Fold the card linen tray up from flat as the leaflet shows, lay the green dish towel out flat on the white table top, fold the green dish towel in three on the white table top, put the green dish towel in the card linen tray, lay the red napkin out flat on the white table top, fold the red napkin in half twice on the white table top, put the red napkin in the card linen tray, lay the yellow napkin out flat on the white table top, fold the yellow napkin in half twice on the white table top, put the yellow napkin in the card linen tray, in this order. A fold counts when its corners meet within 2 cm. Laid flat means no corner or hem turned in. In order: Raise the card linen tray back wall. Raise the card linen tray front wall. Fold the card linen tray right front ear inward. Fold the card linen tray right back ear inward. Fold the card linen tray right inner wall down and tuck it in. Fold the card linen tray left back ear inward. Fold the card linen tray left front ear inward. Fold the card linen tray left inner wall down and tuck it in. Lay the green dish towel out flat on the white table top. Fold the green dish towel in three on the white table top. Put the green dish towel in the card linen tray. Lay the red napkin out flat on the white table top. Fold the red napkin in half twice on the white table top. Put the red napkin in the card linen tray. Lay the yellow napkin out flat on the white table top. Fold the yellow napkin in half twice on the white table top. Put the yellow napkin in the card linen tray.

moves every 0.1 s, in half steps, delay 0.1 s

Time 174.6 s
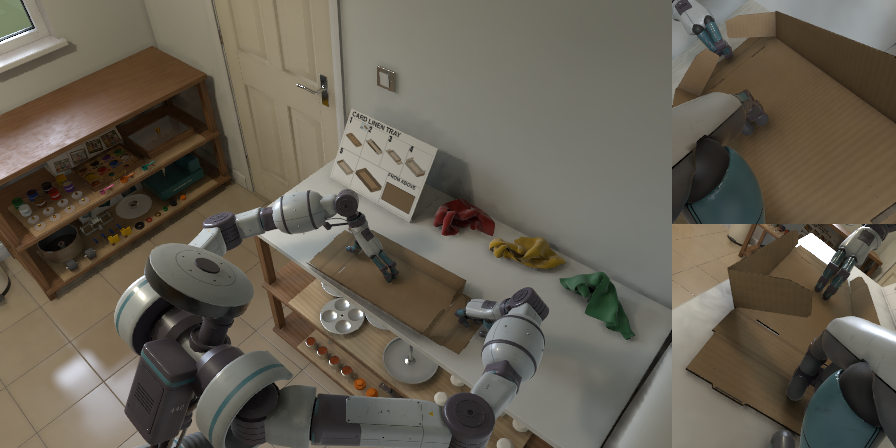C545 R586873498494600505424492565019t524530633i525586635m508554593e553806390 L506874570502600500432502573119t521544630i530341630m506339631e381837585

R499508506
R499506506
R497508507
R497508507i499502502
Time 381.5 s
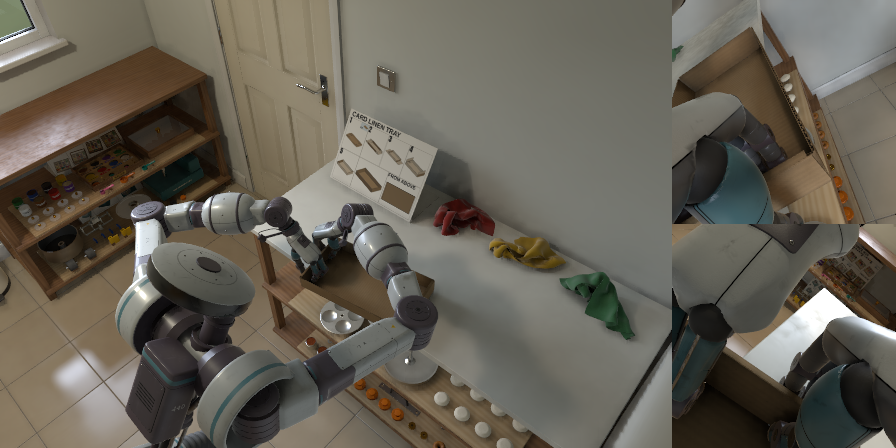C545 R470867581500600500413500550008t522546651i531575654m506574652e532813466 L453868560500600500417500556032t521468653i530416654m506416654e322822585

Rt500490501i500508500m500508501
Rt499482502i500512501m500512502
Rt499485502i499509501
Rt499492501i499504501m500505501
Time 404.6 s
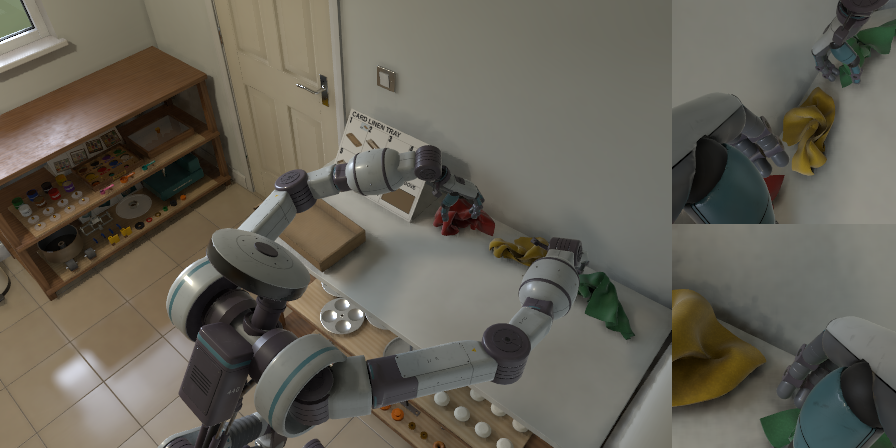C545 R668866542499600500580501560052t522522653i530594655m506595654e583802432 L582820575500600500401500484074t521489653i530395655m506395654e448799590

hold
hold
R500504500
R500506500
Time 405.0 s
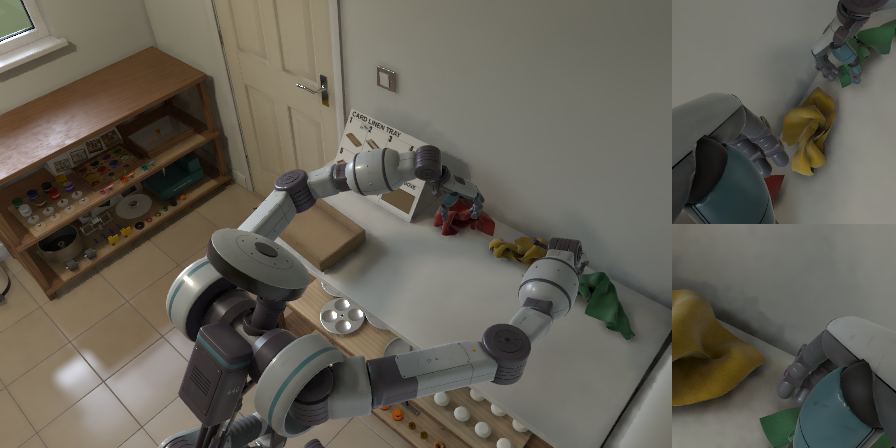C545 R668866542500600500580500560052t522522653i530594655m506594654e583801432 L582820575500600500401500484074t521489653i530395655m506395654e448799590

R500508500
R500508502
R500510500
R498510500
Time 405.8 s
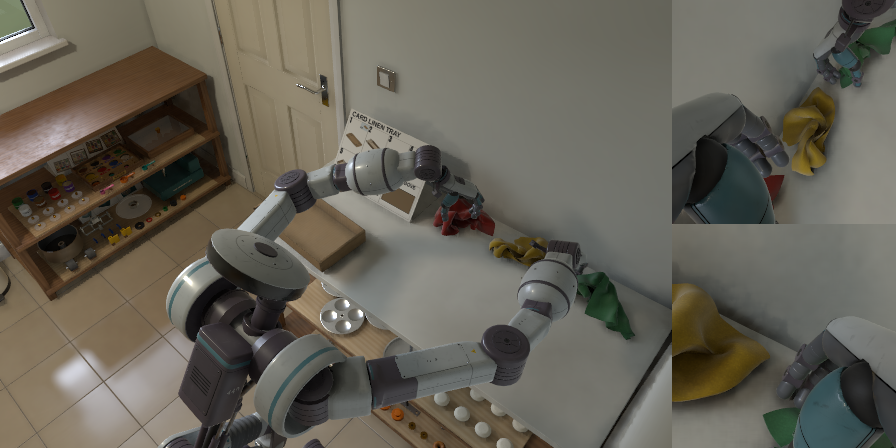C545 R668868542500600500580500560052t521522653i530594654m506594654e583803432 L582820575500600500401500484074t521489653i530395655m506395654e448799590

hold
Rt500499500
hold
hold
hold
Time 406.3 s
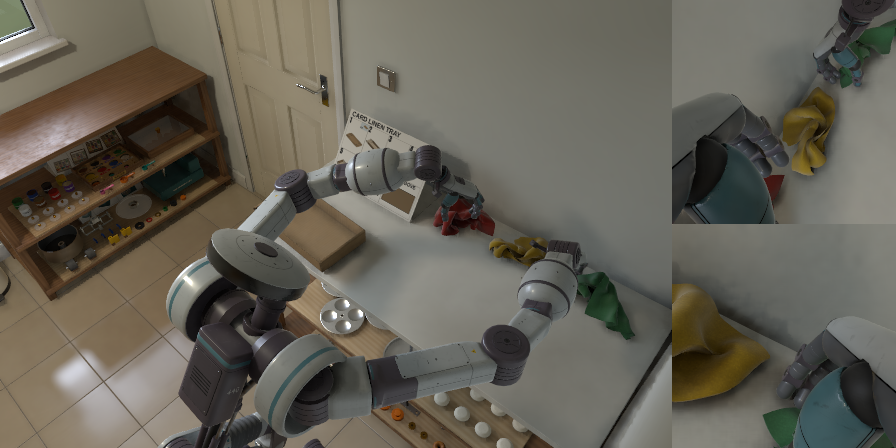C545 R668868542500600500580500560052t521522653i530594654m506594654e583803432 L582820575500600500401500484074t521489653i530395655m506395654e448799590

Rt500501500i500499500
R500502500i501500500
Rt500504500i500498500m500499500
Rt500501500i500499500m500500501
Rt500503500i500497500m500496500
Rt500504500i500497500m500498500
Rt500499500i500499500m500499500
Rt500501500i500499500m500499500
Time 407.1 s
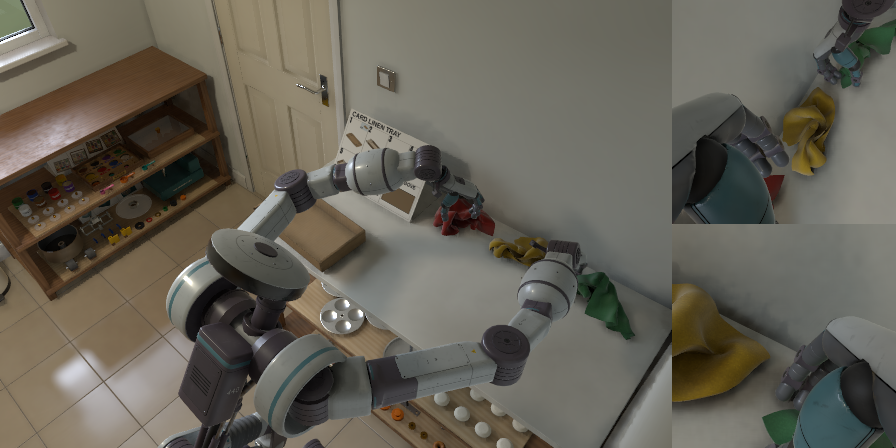C545 R668868542500600500580500560045t522526653i530591654m506592654e583803432 L582820575500600500401500484074t521489653i530395655m506395654e448799590

hold
Rt500504500i500496500m500496500
Rt500501500i500499500m501500500
Rt500506499i500496499m500498500
Rt501512498i500493499m500497500
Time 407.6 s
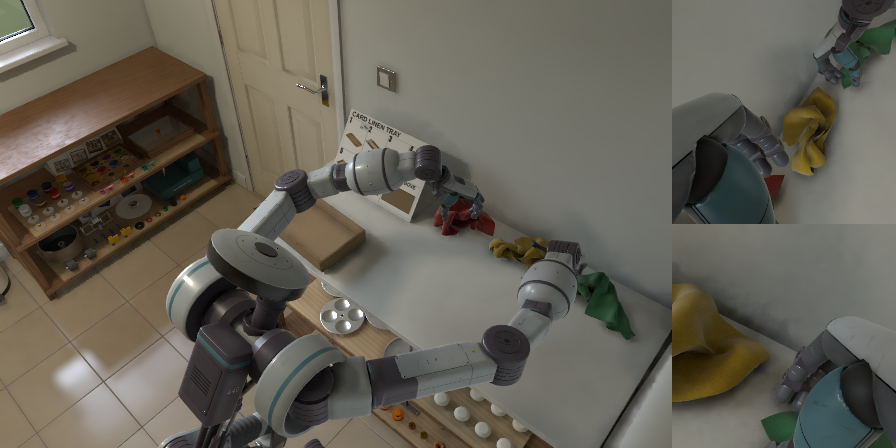C545 R668868542500600500580500560041t522527653i530588654m506590654e583803432 L582820575500600500401500484074t521489653i530395655m506395654e448799590

R500502500t501514497i500491498m500495499
Rt501509498i500494499
Rt499493502i500503502m500501501
Rt499494502i500502502m500499501
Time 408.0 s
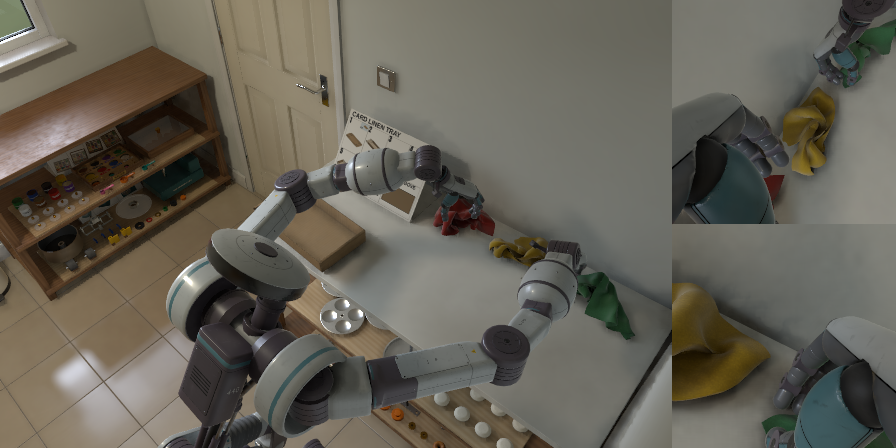C545 R668869542500600500580500560022t523540651i530580653m506585653e583803432 L582820575500600500401500484074t521489653i530395655m506395654e448799590

R500502500t499497502i500499501m500497501
Rt500503500i500496500m500495500
Rt500504500i500495500m500496500
Rt500504500i500495500m500496500
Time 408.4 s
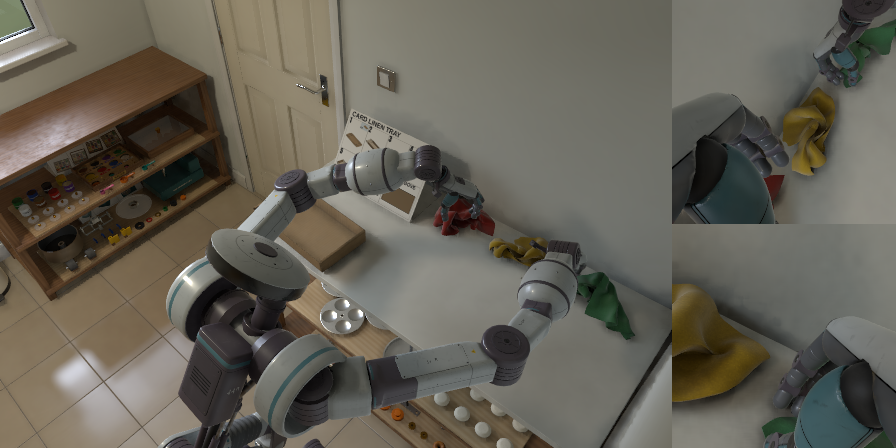C545 R668868542500600500580500560025t522536653i530581655m506582654e583803432 L582820575500600500401500484074t521489653i530395655m506395654e448799590

Ri500495500m500496501
Rt500503500m500496500
Rt500503500i500494500m500495500
Rt499503500i500494500m500495500
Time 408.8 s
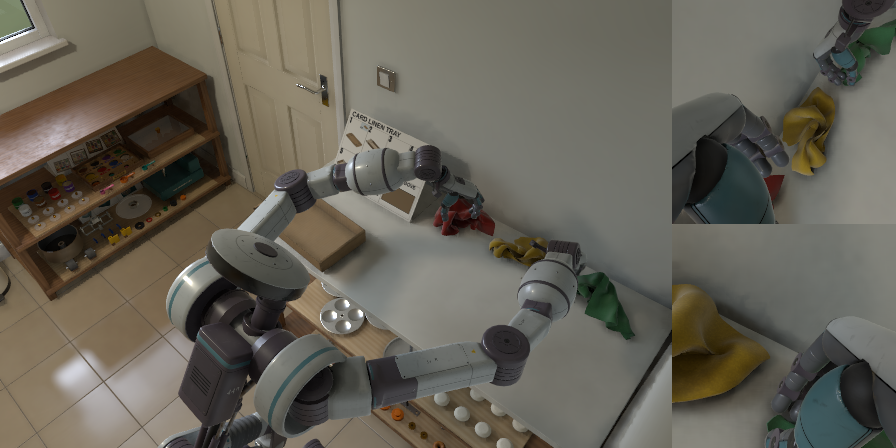C545 R668868542500600500580500560017t522540653i530576655m506578654e583803432 L582820575500600500401500484074t521489653i530395655m506395654e448799590

Rt499503500i500493499m500495500
Rt500503500i500492499m500495500
Rt500504500i500493499m500495500
Rt500504500i500495500m500495500
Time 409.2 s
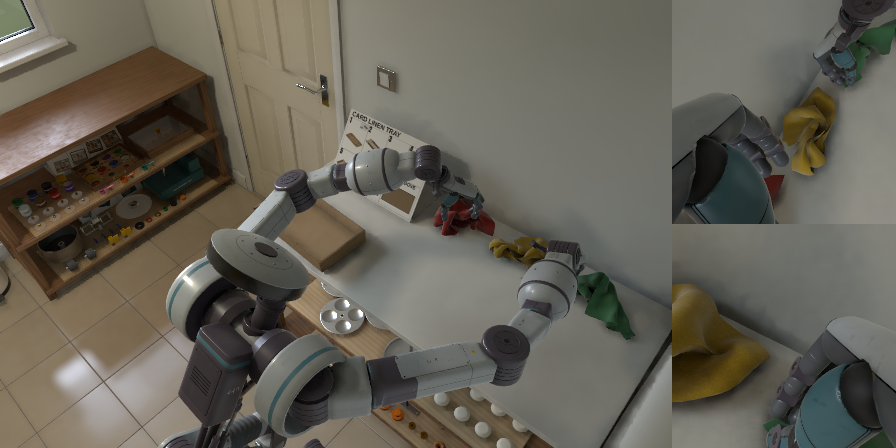C545 R668868542500600500580500560006t521543653i530568655m506571654e583803432 L582820575500600500401500484074t521489653i530395655m506395654e448799590

Rt500504500i500495500m500495500
R500504502t500505500i500496500m500495500
Rt500505500i500495499m500495500
Rt500502500m500495500
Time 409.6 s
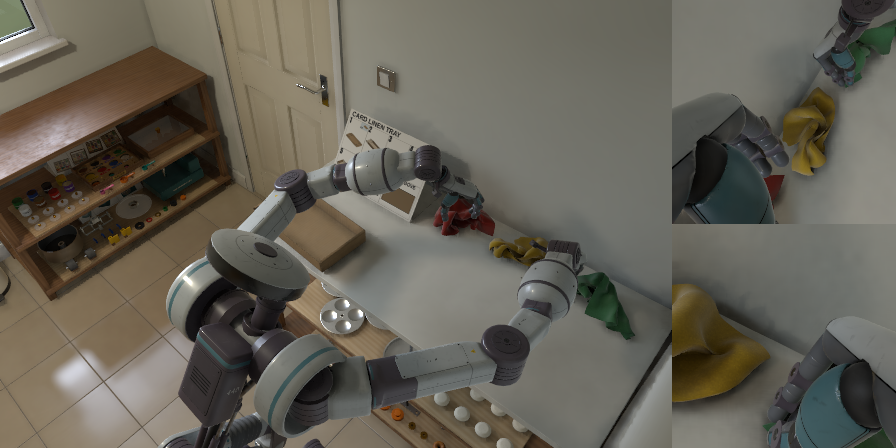C545 R668868542500600500580500560000t521545654i530565655m506566655e583803432 L582820575500600500401500484074t521489653i530395655m506395654e448799590

R500506500t501506498m500499499
Rt501512496i499491497m500497498
Rt502517495i499488496m500496498
Rt502519494i499487495m500495497
Rm500495498
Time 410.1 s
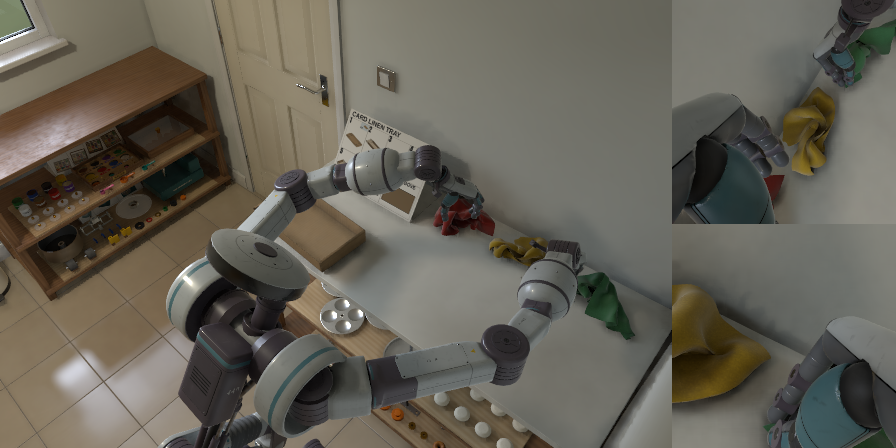C545 R668868543500600500580500560000t521545654i530564655m506564654e583803433 L582820575500600500401500484074t521489653i530395655m506395654e448799590

Rt502520494i499486495
Rt504530489i498480492m501492496
Rt506537484i498476489m501489494
hold
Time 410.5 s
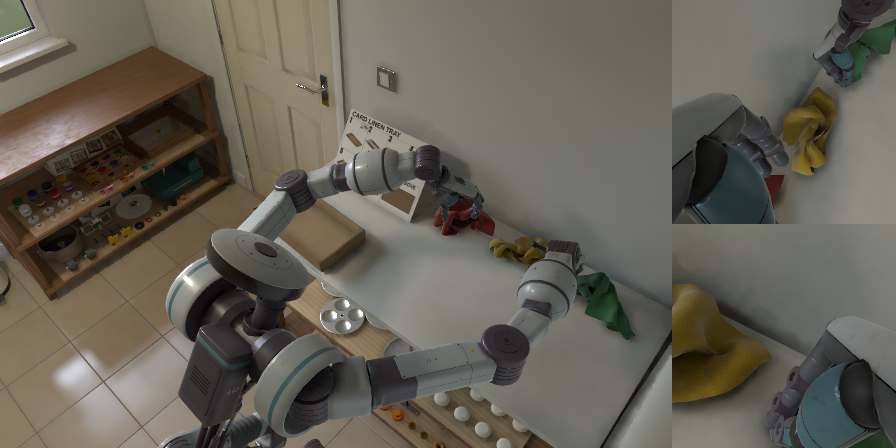C545 R668869543500600500580501560000t520551653i532557653m505563654e583803433 L582820575500600500401500484074t521489653i530395655m506395654e448799590

hold
R497494496m502490495
R497484494
R495470491
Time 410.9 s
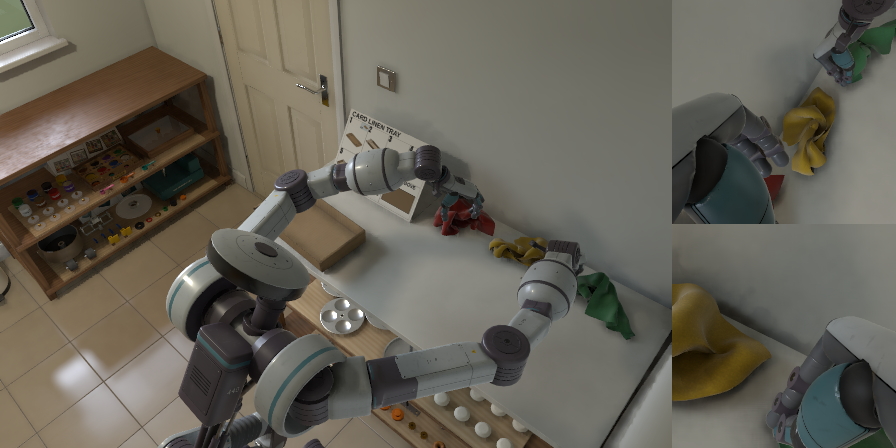C545 R668868542500600500580500560000t519553652i530558653m505562653e583803432 L582820575500600500401500484074t521489653i530395655m506395654e448799590

R495464491
R491458491
R489456492
R488458490
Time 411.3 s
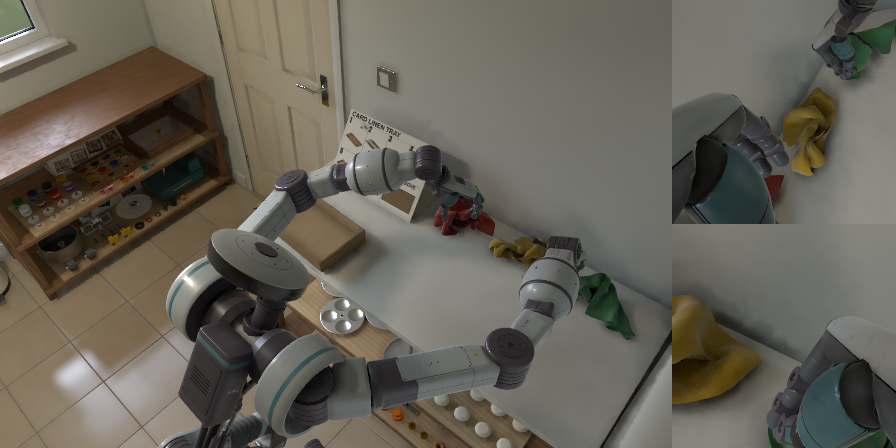C545 R666860540500600500580500560000t519553652i530558653m505562654e584800428 L582820575500600500401500484074t521489653i530395655m506395654e448799590

R491462491e504476483
R493468493
R493470493
R495480495
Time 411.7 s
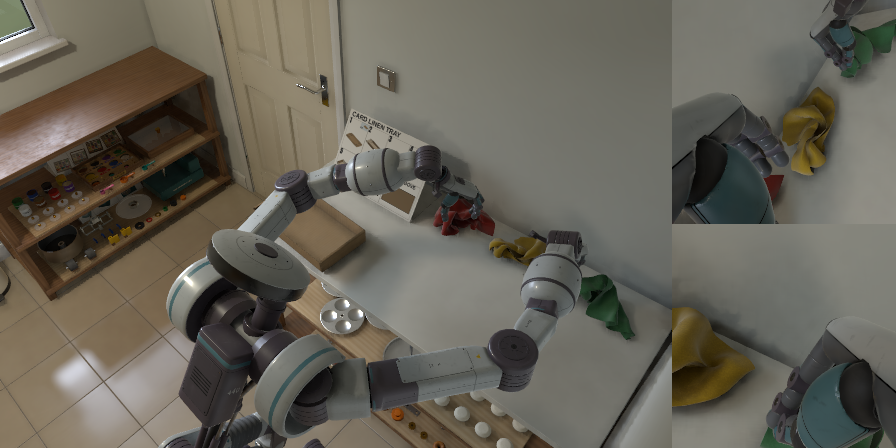C545 R664853539500600500580500560000t519553652i530558653m505562654e584796424 L582820575500600500401500484074t521489653i530395655m506395654e448799590

hold
hold
hold
hold
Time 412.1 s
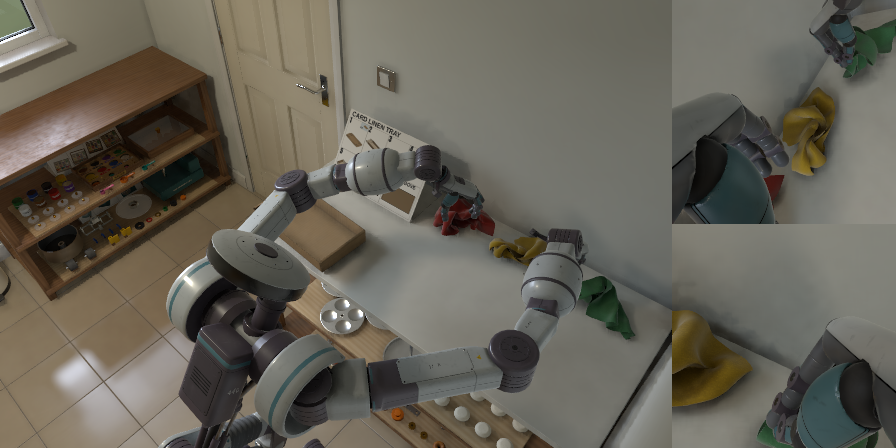C545 R664851538500600500580500560000t518553652i530558653m505562654e585795423 L582820575500600500401500484074t521489653i530395655m506395654e448799590

hold
hold
hold
hold
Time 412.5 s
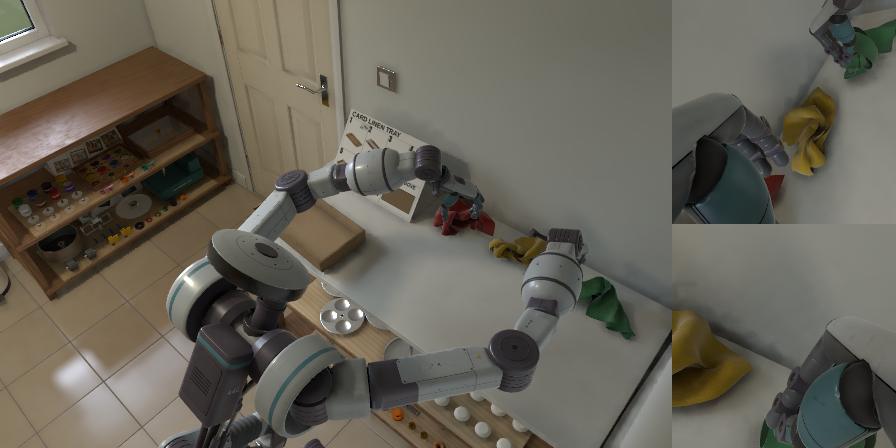C545 R664851538500600500580500560000t518554651i530558653m505563654e585795423 L582820575500600500401500484074t521489653i530395655m506395654e448799590

hold
hold
Rm502487493
hold
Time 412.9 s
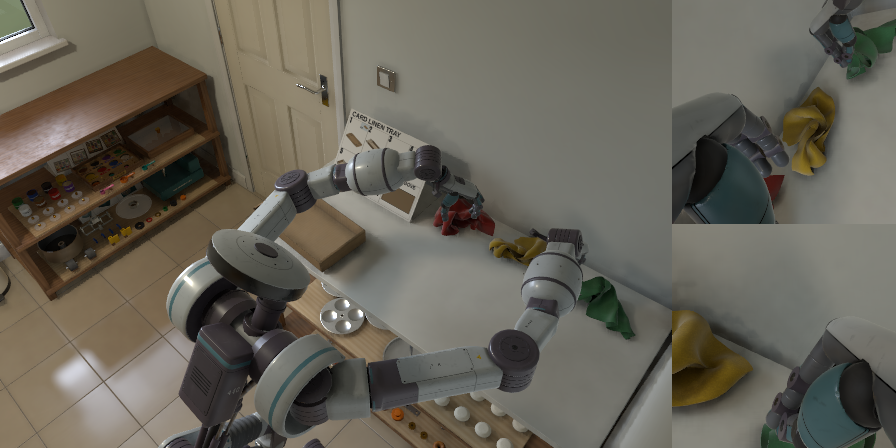C545 R664851538500600500580500560000t517555651i530558653m505565655e585795423 L582820575500600500401500484074t521489653i530395655m506395654e448799590

hold
hold
R501486492 L470500505499504496500
R503470481 L443500509501506492500
R502460473500498500500 L423498514500508488500
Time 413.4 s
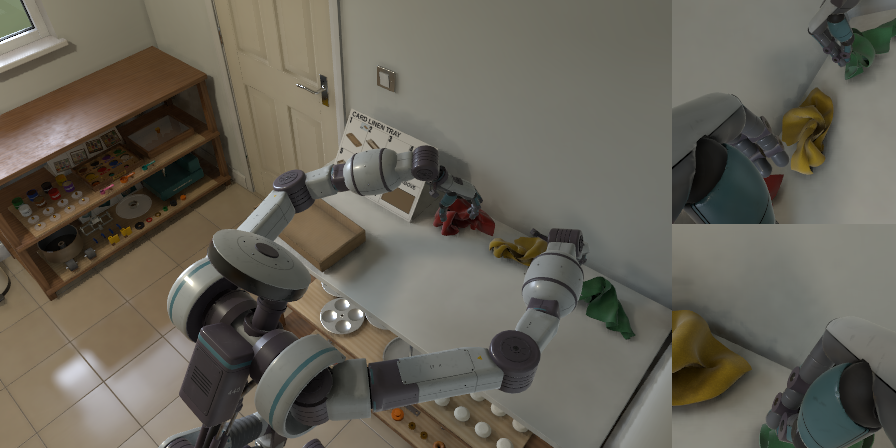C545 R664850537500600500580500560000t517555651i530557653m504565655e585795423 L579820575502600500401502486074t521489653i530395655m506395654e446800591

R500458474 L421496512500510486500e408522534
R503458469 L419494514500510486500
R501456469500498500500 L417496515498510488500
R499454468 L413496513498512488500
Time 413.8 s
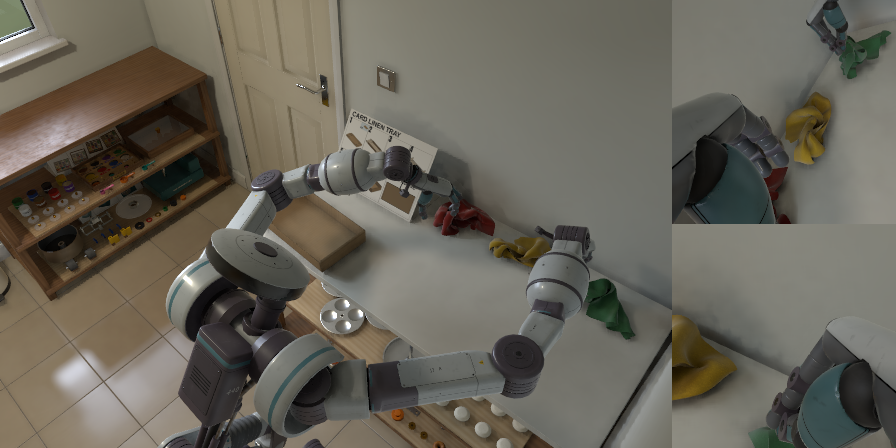C545 R665841531500600500580500561000t517555651i530557653m504565655e585791417 L563819578512599501401512492074t521489653i530395655m506395654e427805598

R497448468500498500500 L413492511498512486500
R493440469500498502500e499472470 L412490507500512484500
R489436465500496502500 L415492503499514482500
R483430466 L422492494499516482500e395518504
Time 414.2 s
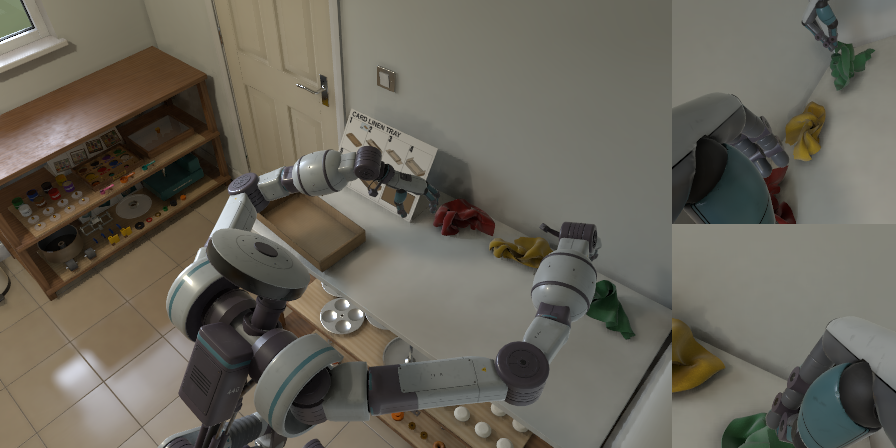C545 R664830525500600500579500562000t517555651i530557653m504565655e585787410 L546817580523597500403523500074t521489653i530395655m506395654e406810602

R481430467500496500500 L429490488497516480500e403514501
R475426469502496498500 L440486479497514480500
R471428468502494498500 L447488474495512481500
R467422471503492495500e493474453 L453486473495512479500
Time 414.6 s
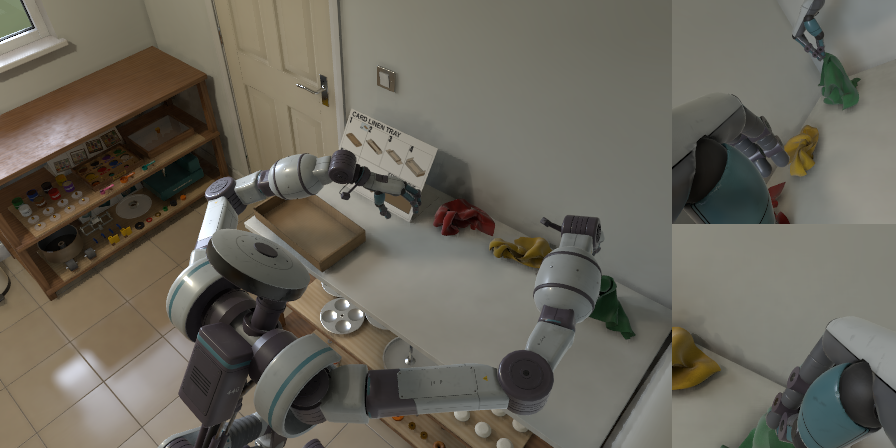C545 R659815518501600501577498564000t517555651i530557653m504565655e585782402 L533814576537593496408537510074t521489653i530395655m506395654e386814602

R467422471505490495500e493474455 L456486474495512479500
R465424471505490495500e491480453 L458486476495510479500
R464430473506492497500e492484459 L460486476495510481500
R462436475506494497500 L464488479495510481500
